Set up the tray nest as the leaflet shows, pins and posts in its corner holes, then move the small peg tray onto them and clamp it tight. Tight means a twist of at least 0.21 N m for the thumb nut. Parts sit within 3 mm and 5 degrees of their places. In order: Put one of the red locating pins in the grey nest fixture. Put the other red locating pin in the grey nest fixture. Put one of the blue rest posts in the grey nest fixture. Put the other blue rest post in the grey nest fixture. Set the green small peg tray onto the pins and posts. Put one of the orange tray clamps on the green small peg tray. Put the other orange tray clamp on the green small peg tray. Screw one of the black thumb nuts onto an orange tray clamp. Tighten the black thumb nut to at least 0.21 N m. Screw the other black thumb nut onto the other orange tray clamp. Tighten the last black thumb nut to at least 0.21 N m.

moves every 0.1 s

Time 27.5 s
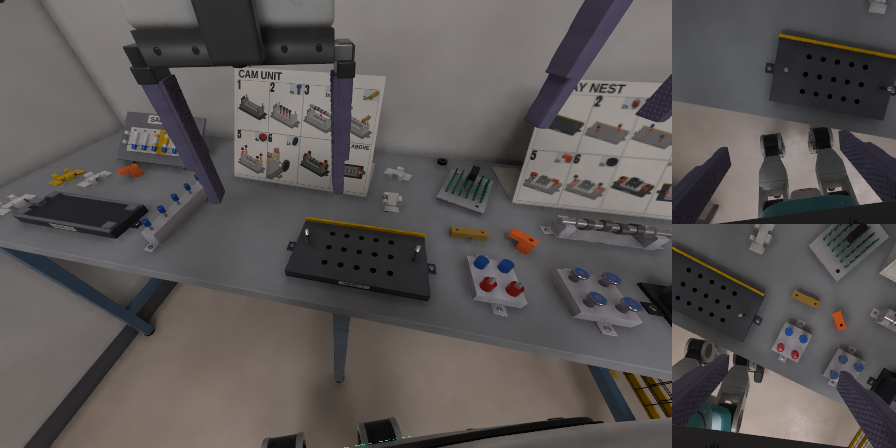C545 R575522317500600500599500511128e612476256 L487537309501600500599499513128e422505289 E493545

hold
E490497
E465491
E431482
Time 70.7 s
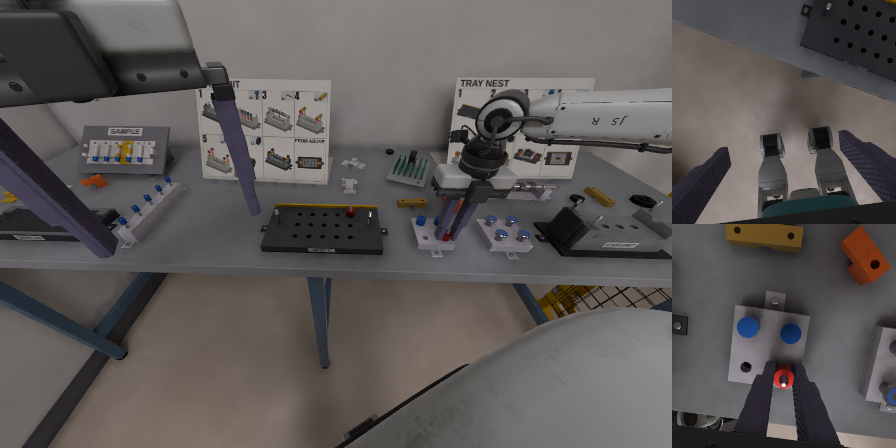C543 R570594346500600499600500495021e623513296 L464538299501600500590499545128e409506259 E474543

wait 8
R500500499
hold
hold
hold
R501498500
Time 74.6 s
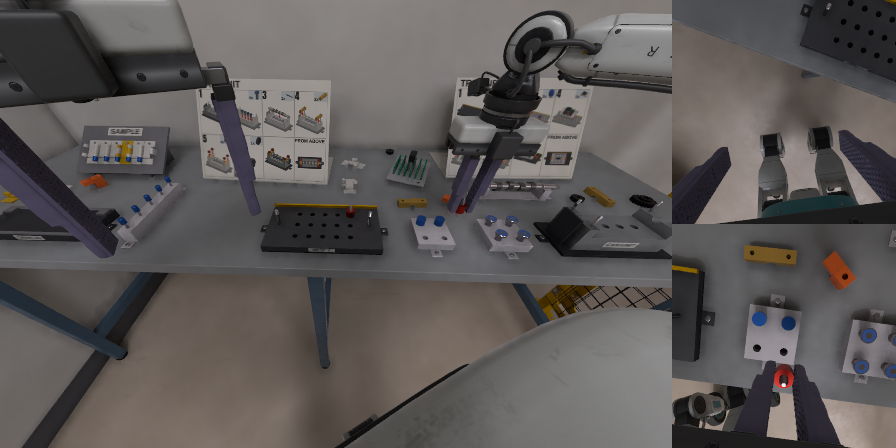C543 R570572345500600499600500495021e622506293 L464538299501600500590499545128e409506259 E474543

B502500504
B508500516
B516500533
R498500502 L498501501 B524501549
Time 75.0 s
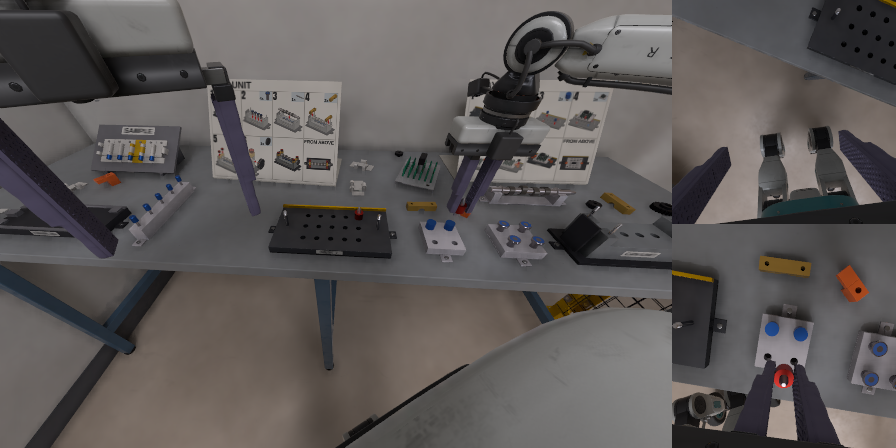C543 R569573345500600500600500495021e621506293 L464538299501600500590499545128e408506260 E474543

B530502560
B533502565
R499500500 B532502566
B529502561
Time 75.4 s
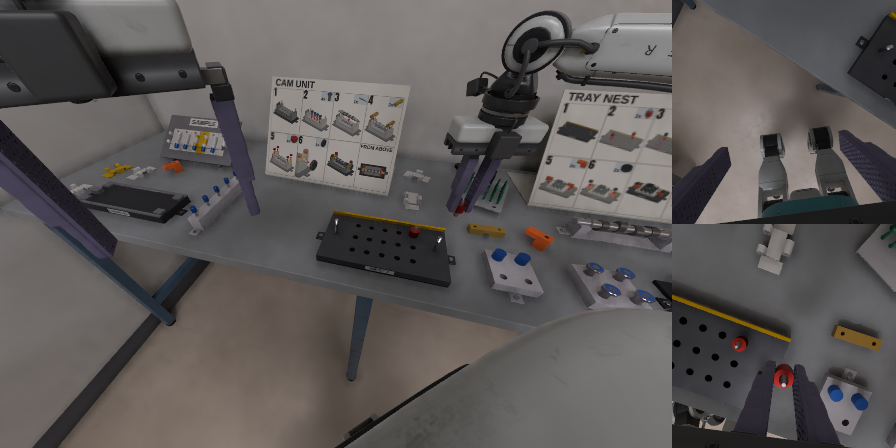C543 R569573345501600499600499495021e621505293 L464538299501600500590499545128e409506259 E474543

B525501551
B518501537
B510500520
R502499498
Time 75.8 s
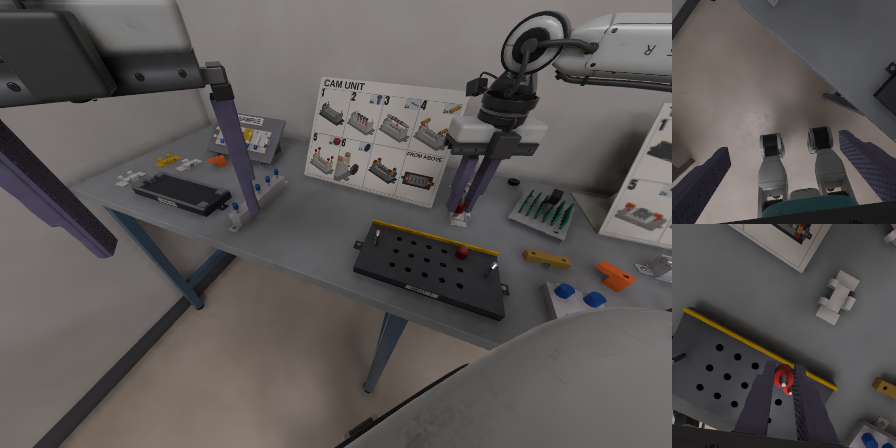C543 R569573345501600499600499495021e622505293 L464538299501600500590499545128e409506259 E474543

L502499499
hold
hold
hold
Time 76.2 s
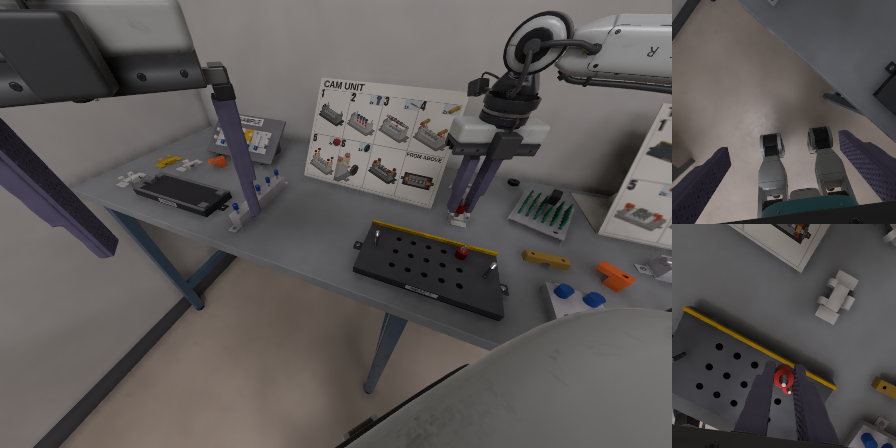C543 R570573345500600499600500495021e622506293 L464538299501600500590499544128e409506259 E474543

R486502492
R471504484500501500500
R465505482
R465506482500501501500
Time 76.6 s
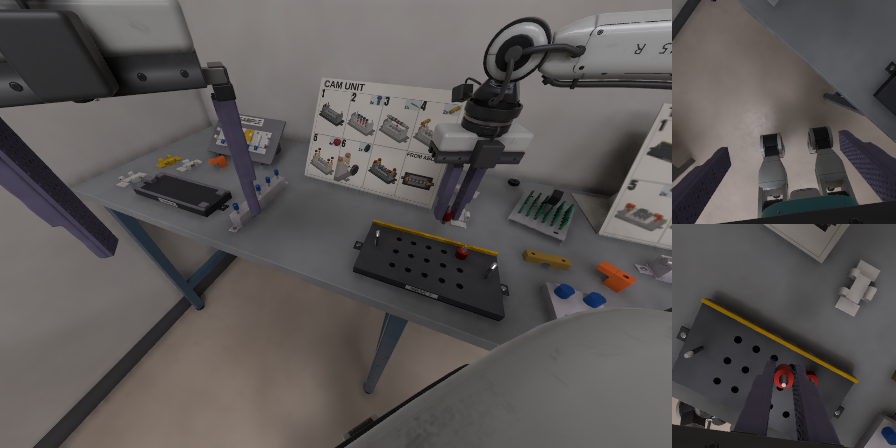C543 R560574340501600500600499494021e617500295 L464538299501600500590499545128e409506259 E474543

R466506482
R465505481500501501500
R465505481
R466507482500501501500
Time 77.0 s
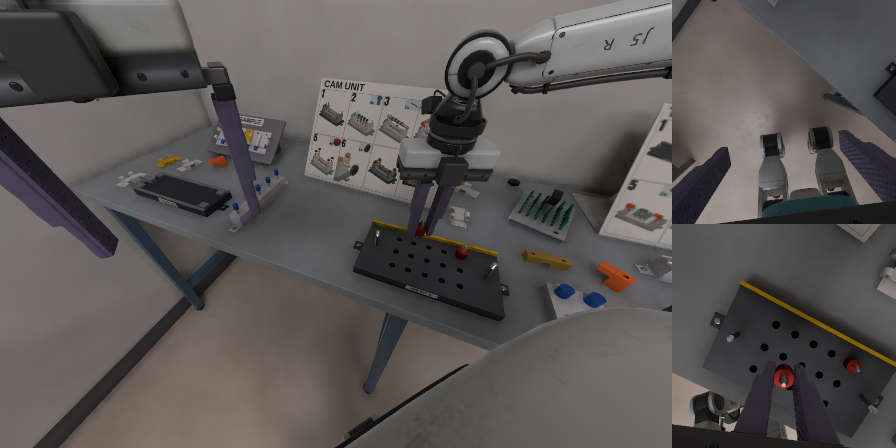C543 R545577332502600500600498493021e608491299 L464538299501600500590499545128e409506259 E474543

R471514485
R477521488
R487520493
R495515498
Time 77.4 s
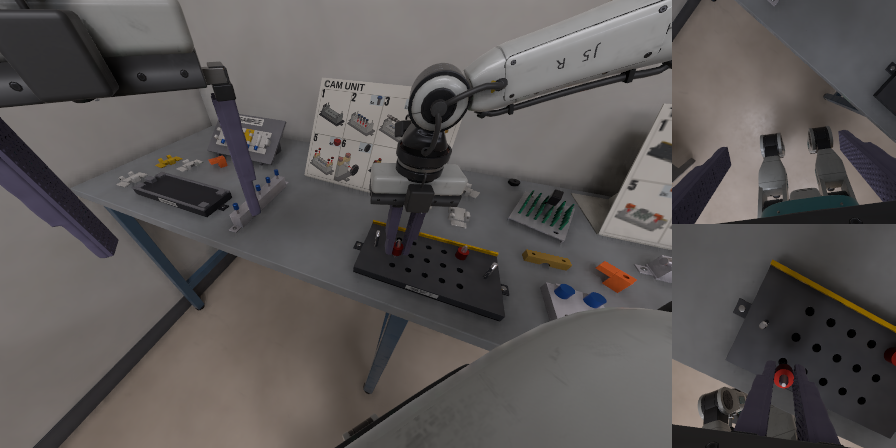C543 R535584326501600500600499493021e599488303 L464538299501600500590499545128e409506259 E474543

R500512500
R501511500
R500507500
hold
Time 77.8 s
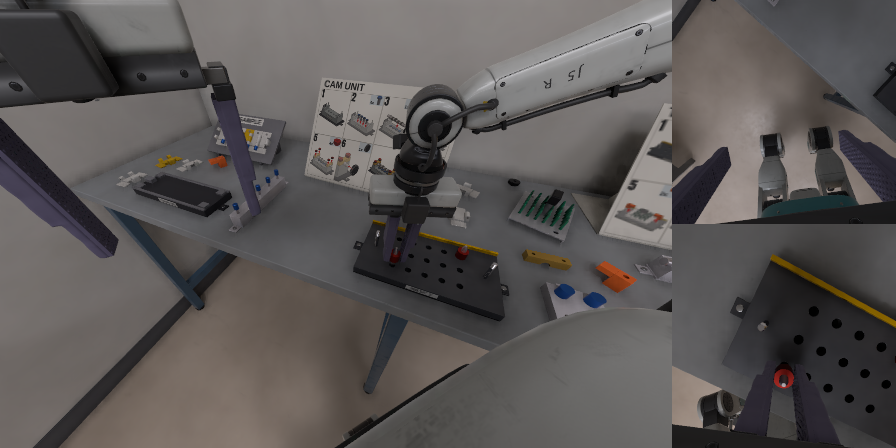C543 R535589326500600500600500492021e598489305 L464538299501600500590499545128e409506259 E474543

hold
hold
R501501500
R501503499
R500503499
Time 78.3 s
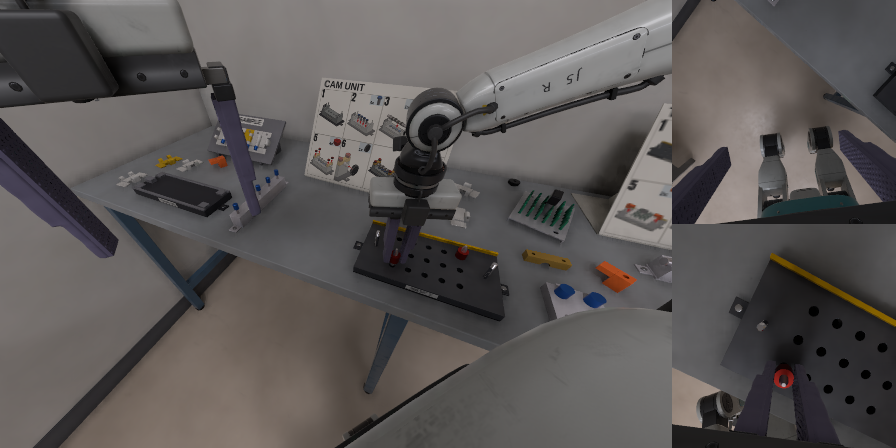C543 R535590326500600500600500493021e598489305 L464538299501600500590499545128e409506259 E474543

R500503499
R500503500
R500503500
R500503500
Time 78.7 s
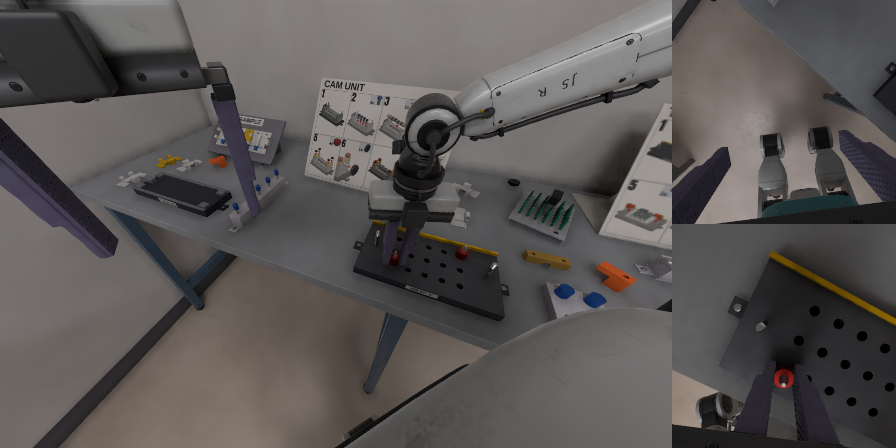C543 R535591326500600500600500492021e598489306 L464538299501600500590499545128e409506259 E474543

R500503500
hold
hold
hold
R500502499
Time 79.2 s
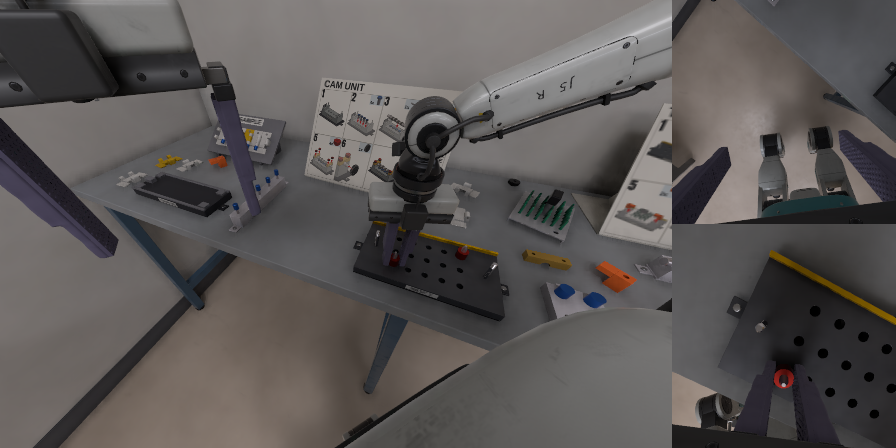C543 R535592326500600500600500492021e598490306 L464538299501600500590499545128e409506259 E474543

R500503499
R500503500
R500503500
R500504500
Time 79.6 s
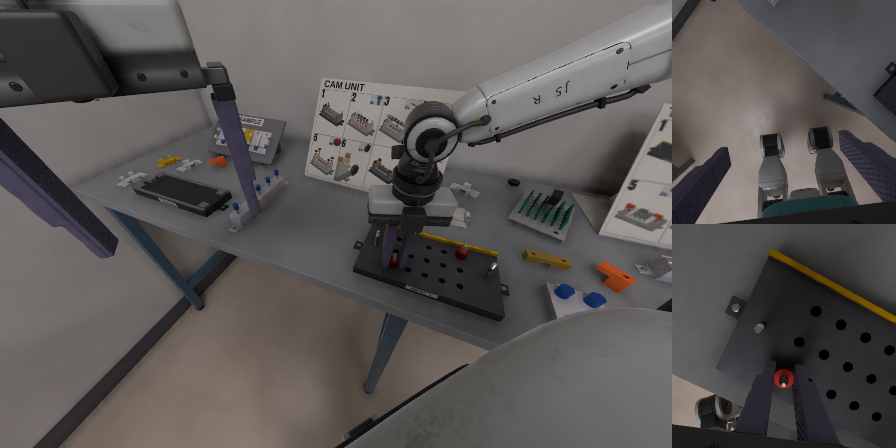C543 R535593326500600500600500492021e597490306 L464538299501600500590499545128e409506259 E474543

R500504500
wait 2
R500501500500500500514
R500500500500500500510
hold
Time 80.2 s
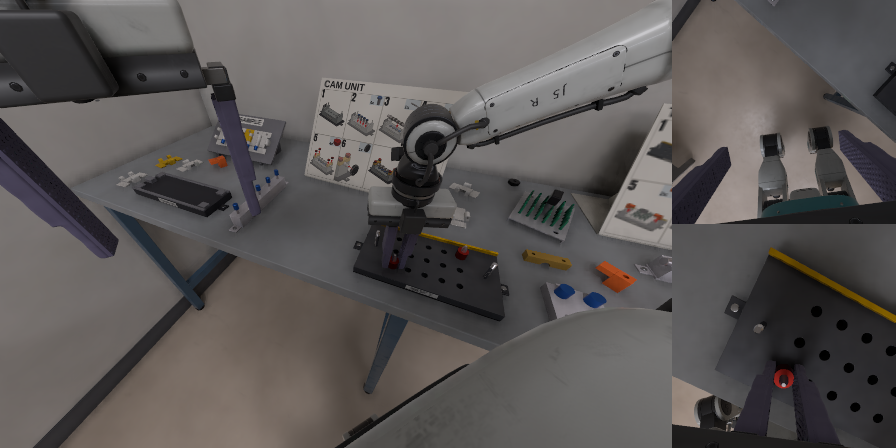C543 R535594326500600500600500492025e597490307 L464538299501600500590499545128e409506259 E474543

hold
hold
hold
hold
R500500500500500500506
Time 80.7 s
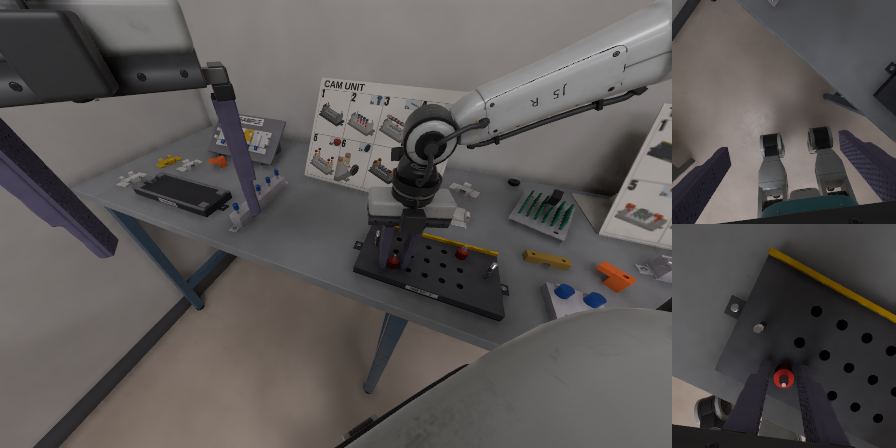C543 R535594326500600500600500492031e597490307 L464538299501600500590499545128e409506259 E474543

R500496500
R500490500
R500479500
R500465501
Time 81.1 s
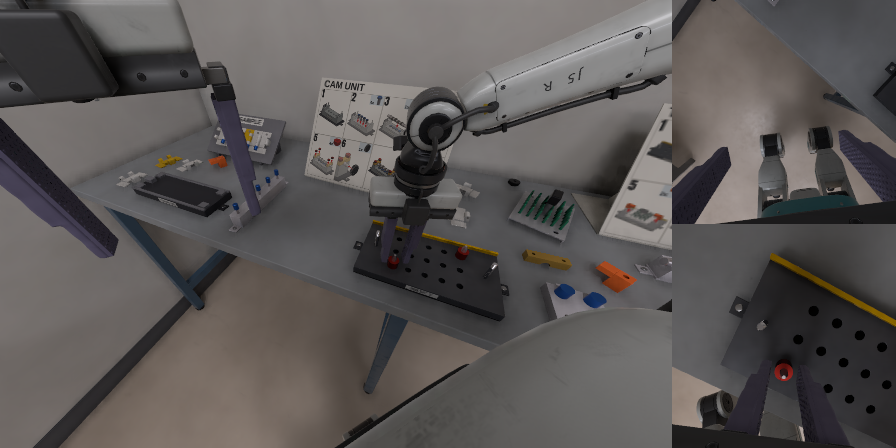C543 R535587326500600500600500492031e599489305 L464538299501600500590499545128e409506259 E474543

R500467500
R500484499
hold
hold
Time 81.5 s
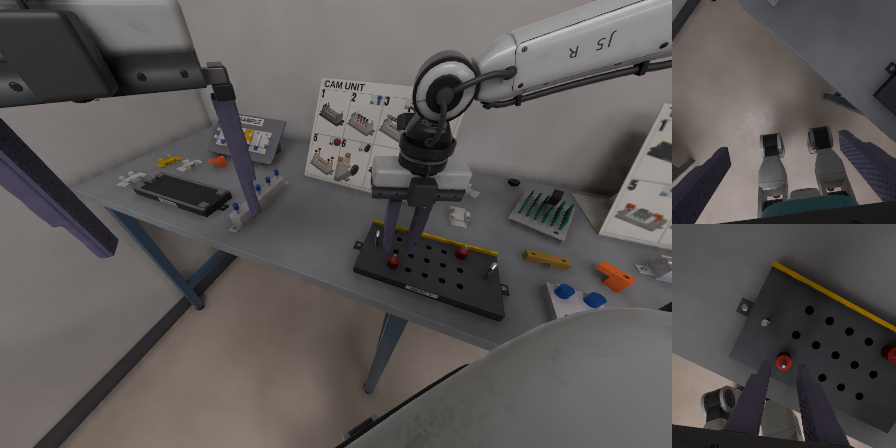C543 R535581326500600500600500493031e600487302 L464538299501600500590499545128e409506259 E474543

R500500500
R508495499500502500500
R522488495500505500500
R535487492500506500500
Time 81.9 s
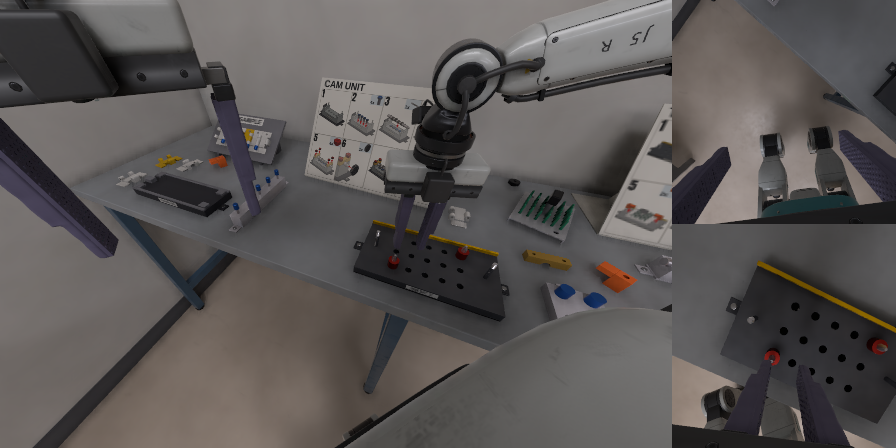C543 R542577325500600500599500488031e606489299 L464538299501600500590499545128e409506259 E474543

R544494491500506500500
R543500492500505499500
R535502493499504499500
R528501494499504499500
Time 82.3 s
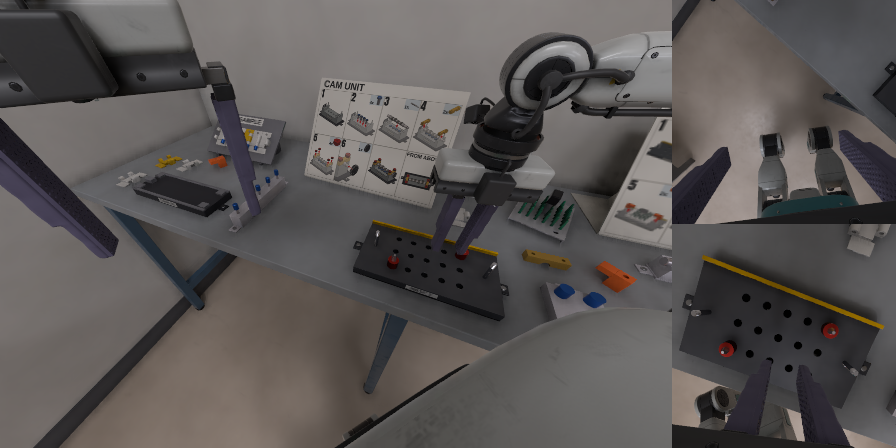C543 R558577321499600499598501481031e623505289 L464538299501600500590499545128e409506259 E474543

R527501495500504498500
R527501494500503498500e514514479
R528501494500503499500e509489467
R530500493500504499500
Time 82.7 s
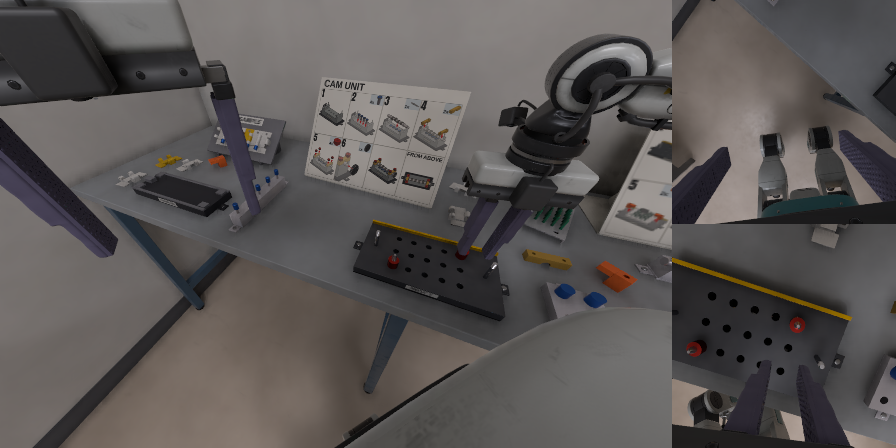C543 R570577319499600500597500476031e630511279 L464538299501600500590499544128e409506259 E474543

R533500492500504499500
R540501491500505499500e505490453
R546501490500506499500
R548501489500506499500
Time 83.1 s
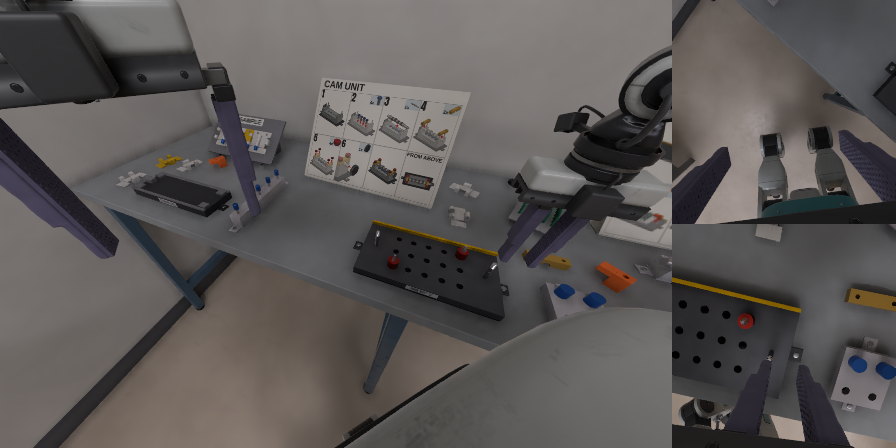C543 R587577315500600500595500468031e632505259 L464538299501600500590499545128e409506259 E474543

R548501490499506499500
R548500491499506499500
R544506491500504499500
R537517491500502499500
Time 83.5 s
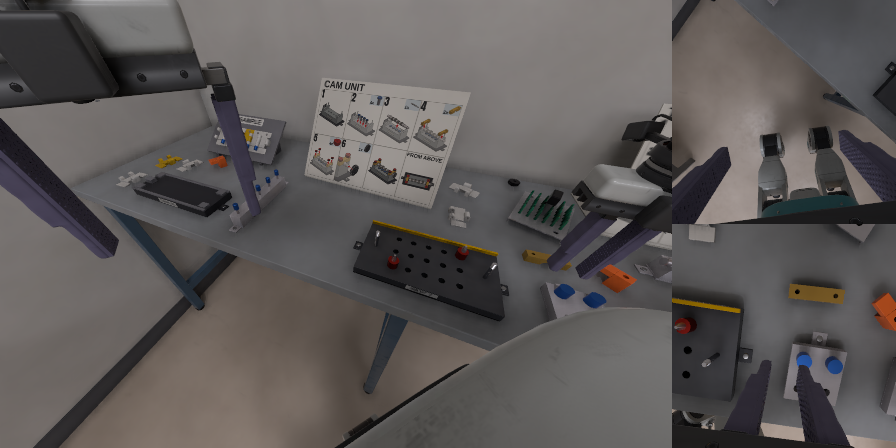C543 R607580311499600500592501461031e631505242 L464538299501600500590499545128e409506259 E474543

R526523493
R512521497
R503514499
R500507500
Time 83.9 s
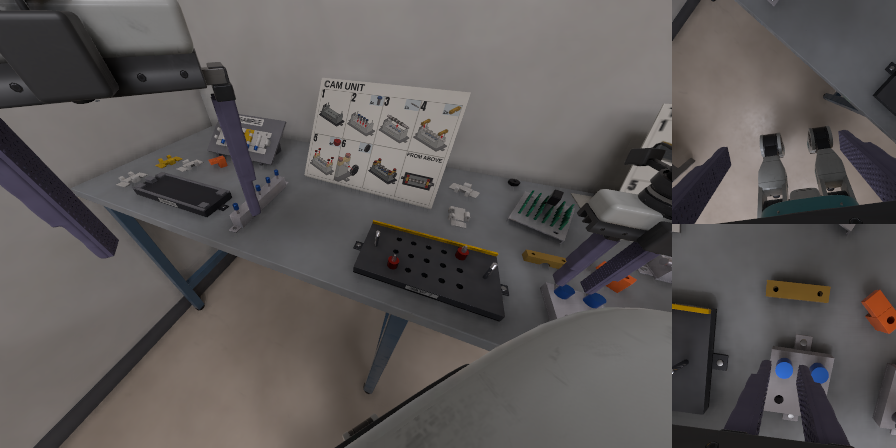C543 R612587309500600499592500461031e631506238 L464538299501600500590499545128e409506259 E474543

hold
hold
hold
R500506499
R500512498
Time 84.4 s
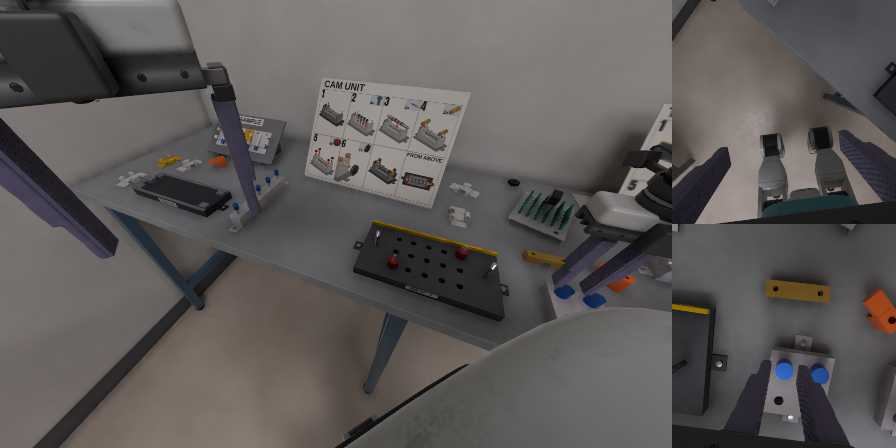C543 R612589309500600499592499461031e631506239 L464538299501600500590499545128e409506259 E474543

R500512499
R500508500
R500507500
R500507500
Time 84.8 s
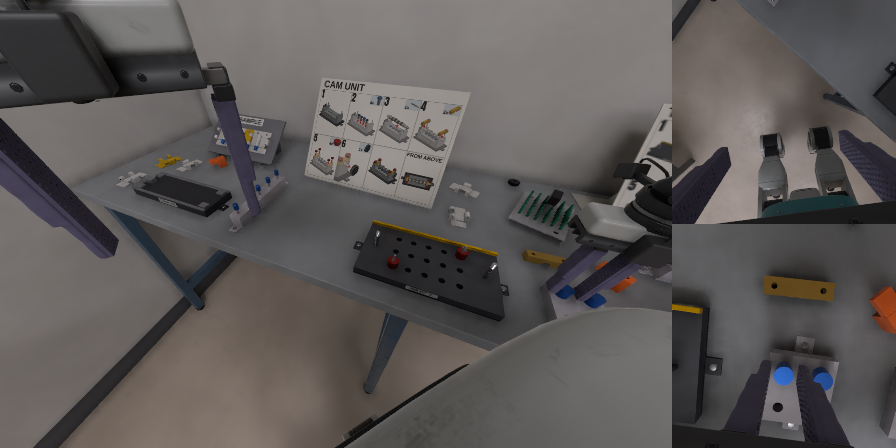C543 R612593309500600499592499461031e631506239 L464538299501600500590499545128e409506259 E474543

R500504500
hold
hold
R500500500500500500493
hold
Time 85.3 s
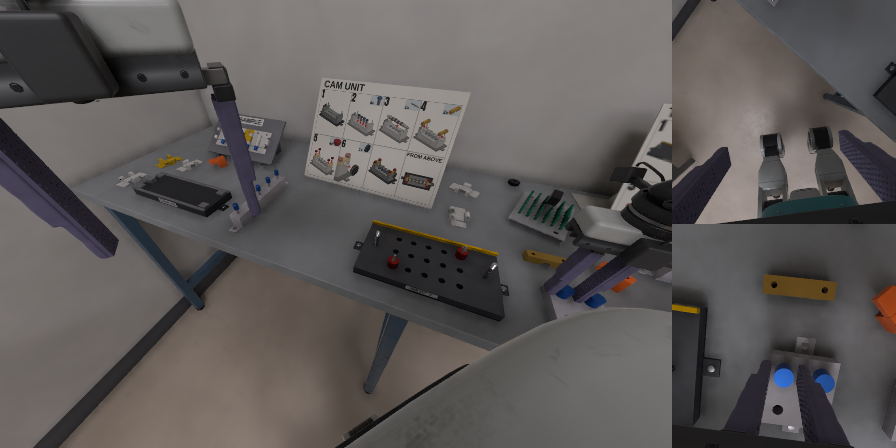C543 R612594309500600499592499461031e631506240 L464538299501600500590499545128e409506259 E474543

hold
hold
hold
hold
R500500500500500500476
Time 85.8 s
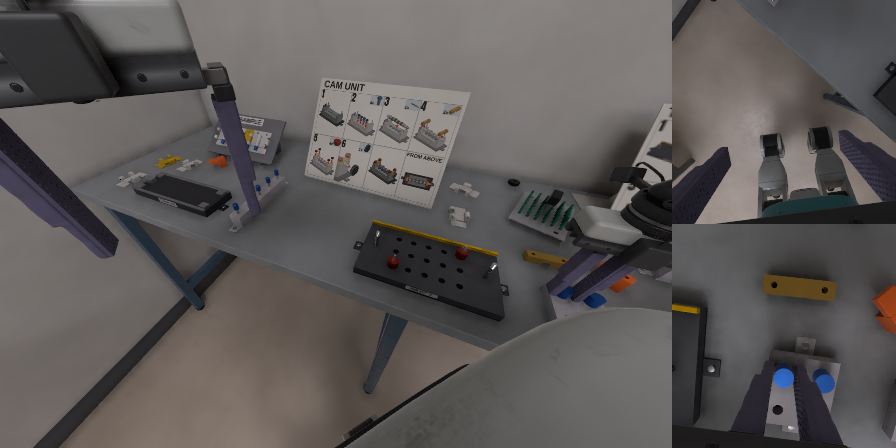C543 R612594309500600499592499461021e631507240 L464538299501600500590499545128e409506259 E474543

hold
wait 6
R500499500
R500497500
R500496500
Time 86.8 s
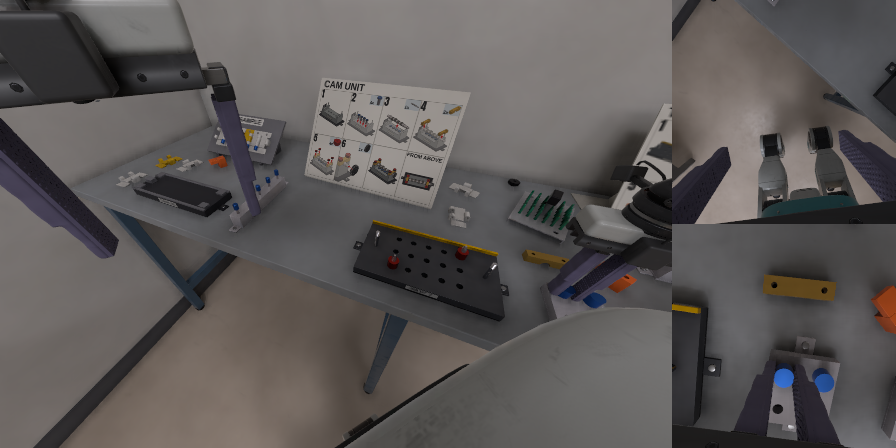C543 R612593309500600499592499461021e631506240 L464538299501600500590499545128e409506259 E474543

R500496500
R499497500
R499497500
R500496500
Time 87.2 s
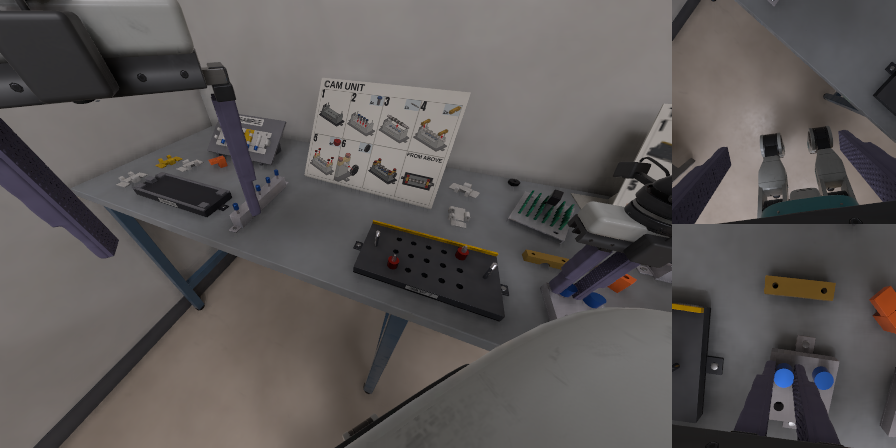C543 R612592309500600499592499461021e631506239 L464538299501600500590499545128e409506259 E474543

R500496500
R500497500
R500497500
R500496500
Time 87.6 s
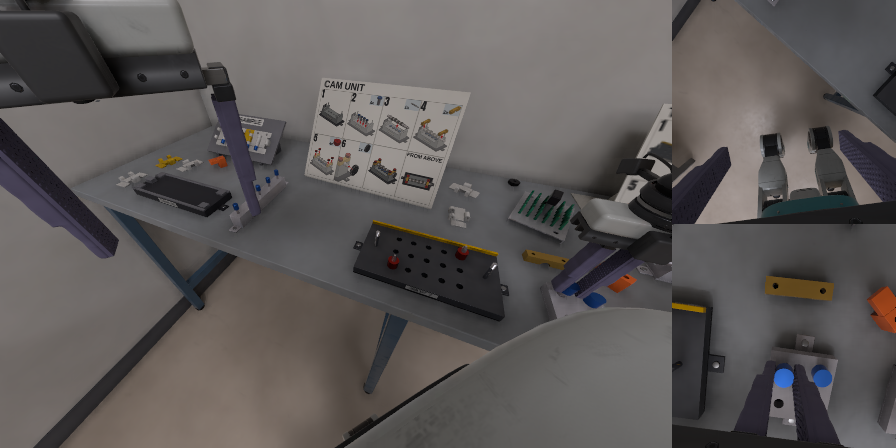C543 R612591309500600499592499461021e631506239 L464538299501600500590499545128e409506259 E474543

R500496500
R500496500
R500496500
R500492500
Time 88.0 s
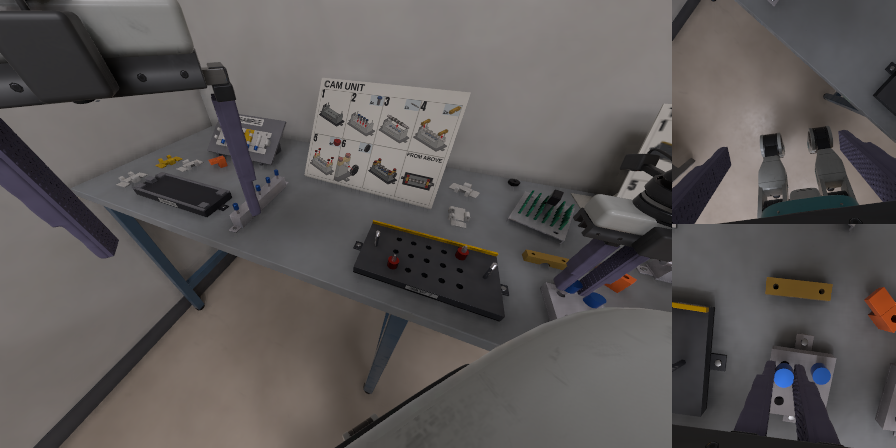C543 R612589309500600499592499461021e631506239 L464538299501600500590499545128e409506259 E474543

R501487499
R500485500e500503496
R499487500
R500493500e502505499
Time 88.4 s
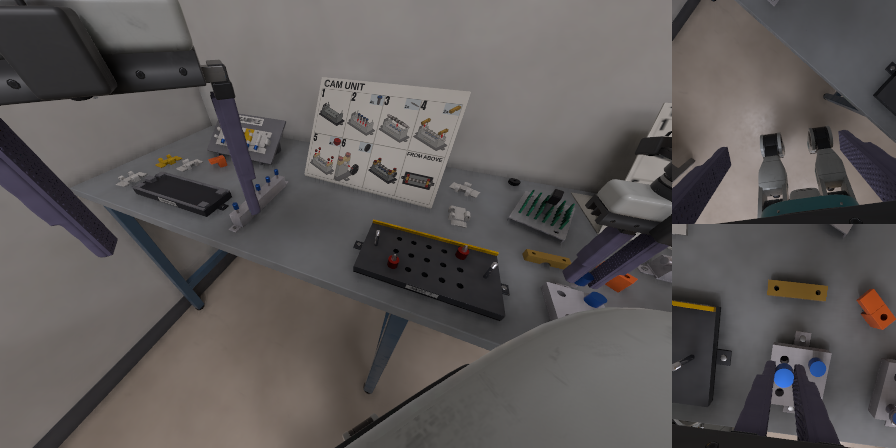C543 R612582309500600499592499461021e630506237 L464538299501600500590499545128e409505259 E474543

hold
R500500500
hold
R499498501
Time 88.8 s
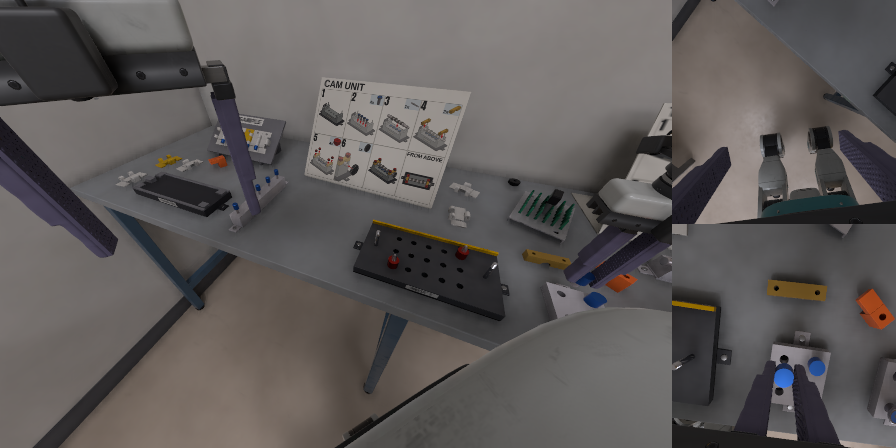C543 R612582309500600499592499461021e631507237 L464538299501600500590499545128e409505259 E474543

R495492503
R490486505
R487483506 L500500500
R485484507
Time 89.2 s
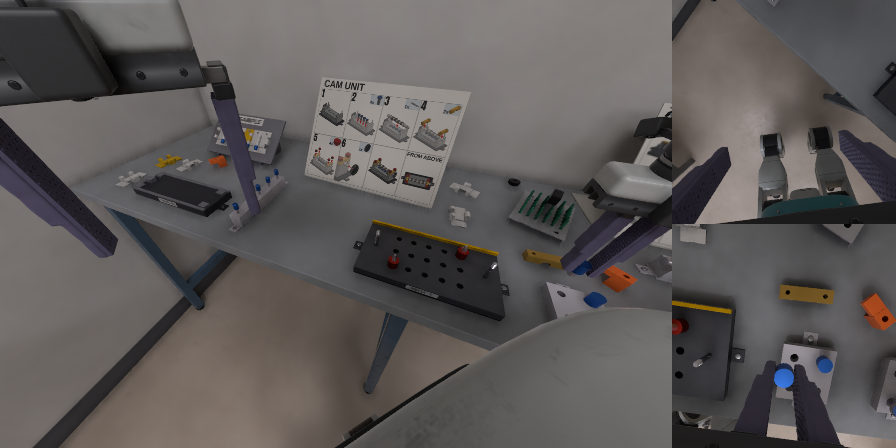C543 R607576311500600499592499461021e631506240 L464538299501600500590499545128e409505259 E474543

R477491511500499500500
R467497517500497500500
R461500520500496501500
R461500520500497501500
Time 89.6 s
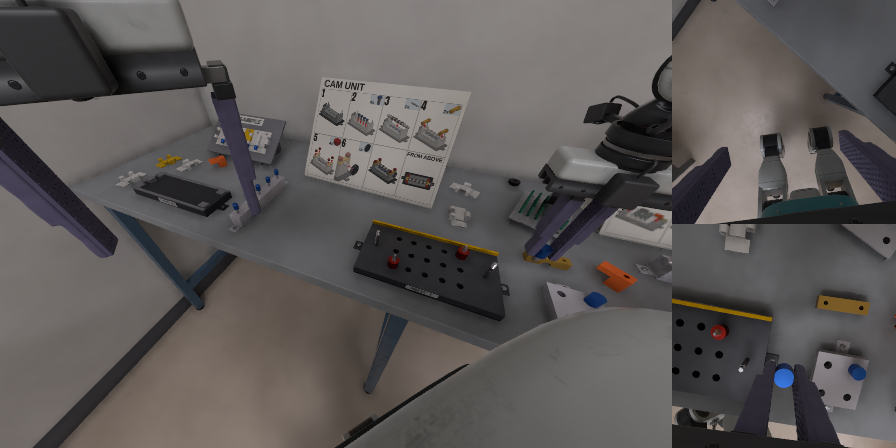C543 R593575318501600499594499465021e633506254 L464538299501600500590499545128e409505259 E474543

R462500520501497501500
R462500520501496501500
R462500520500496500500
R464500519500496500500
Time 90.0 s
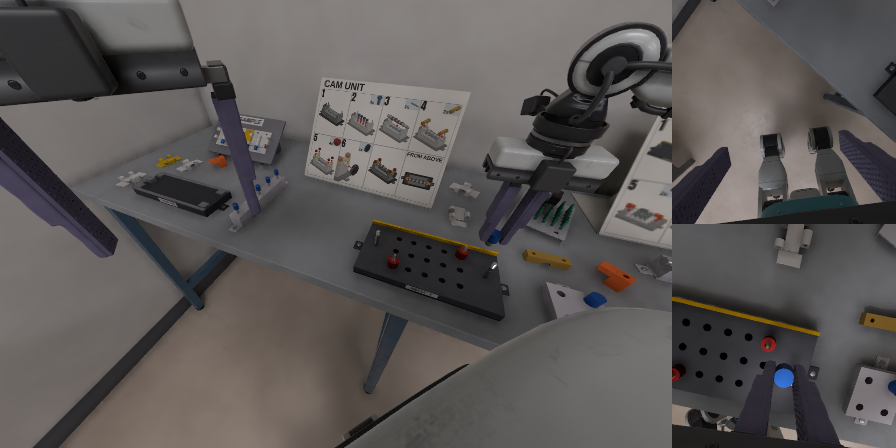C543 R576575327501600499595498470021e632513277 L464538299501600500590499545128e409505259 E474543

R472500515e492536545
R482500510
R488500507
R488500507501499501500e494488507
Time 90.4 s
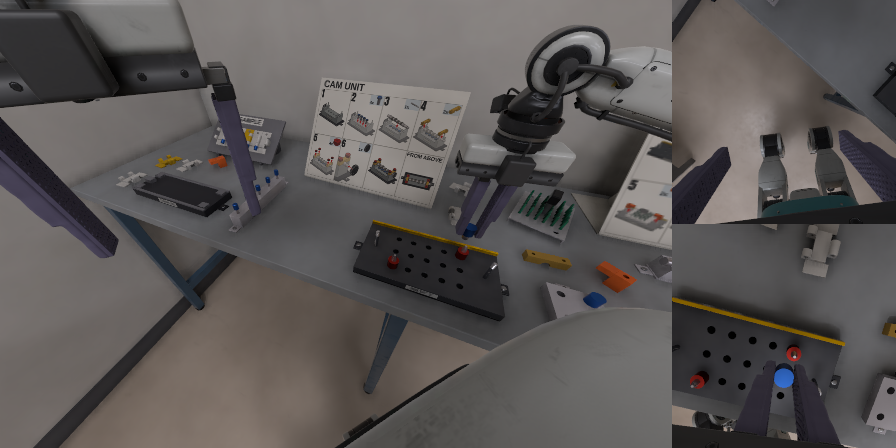C543 R569575331501600499596499471021e628523291 L464538299501600500590499545128e409506259 E474543

R486499507500498501500e492481506
R484500508500498501500
R476499513500498500500
R467498517501497500500
